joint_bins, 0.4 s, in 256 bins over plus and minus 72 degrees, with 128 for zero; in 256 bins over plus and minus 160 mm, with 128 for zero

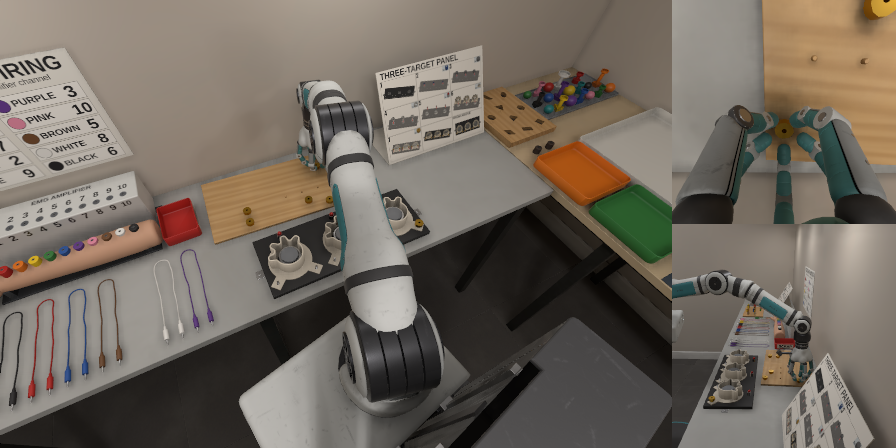R joints 25 67 51 0 62 -50, 708 -305 39, 0 0 -100, 91 42 0, 33, tips 0 -25 147, 23 -7 146, 15 20 147, -15 20 147, -23 -7 147. Torso joints 679. Base. Head -37 54. Camera 2 141 816, 47 -36 -81, -60 -80 0

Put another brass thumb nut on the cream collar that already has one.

128 130 128 128 127 128 54 128 128 128 128 128 128 128 128 128 128 128 128 128 128 128 128 128 128 128 128 128
